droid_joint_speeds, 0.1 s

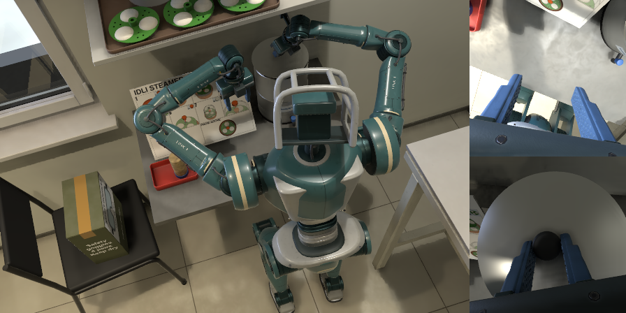R joints 113 28 -84 97 -91 84 -130, 512 -44 314, 47 18 -86, 37 -93 0, 31. L joints 122 43 -85 115 -57 103 -89, 338 151 308, 0 0 -100, 26 -97 0, 60. Torso joints 354. Base. Camera -614 245 1491, 53 -3 -84, -22 -97 -11

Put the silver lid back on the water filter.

[-0.03, 0.02, -0.01, -0.04, -0.02, -0.02, -0.07, 1.00, 0.00, 0.00, 0.00, 0.00, 0.00, 0.00, 0.00, 0.45, 0.000, 0.000, 0.000, 0.00]
